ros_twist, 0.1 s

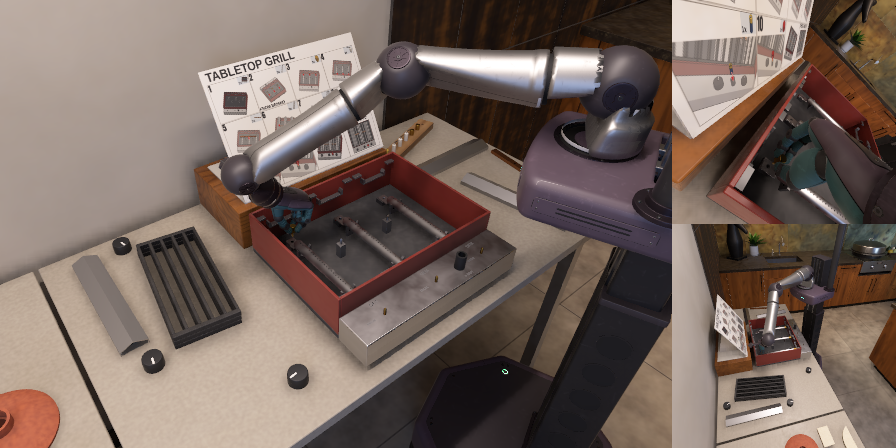R 593 180 84, -2 -3 -100, -28 -96 3, 3, tips 14 38 123, 24 56 124, 5 55 125, -10 43 56, -22 42 51. Base. Camera 57 907 833, 39 -67 -64, -86 -51 1

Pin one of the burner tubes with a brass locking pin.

twist: {linear: {x: 0.002, y: 0.007, z: -0.021}, angular: {x: 0.00, y: 0.00, z: 0.00}}
gripper: {position: 0.000}
thumb: {thumb_x: 0.000, thumb_y: 0.000, thumb_z: 0.000}
index: {index_x: 0.000, index_y: 0.000, index_z: 0.000}
middle: {middle_x: 0.000, middle_y: 0.000, middle_z: 0.000}
ring: {ring_x: 0.000, ring_y: 0.000, ring_z: 0.000}
little: {little_x: 0.000, little_y: 0.000, little_z: 0.000}
cmd_vel: {linear: {x: 0.000, y: 0.000}, angular: {z: 0.00}}
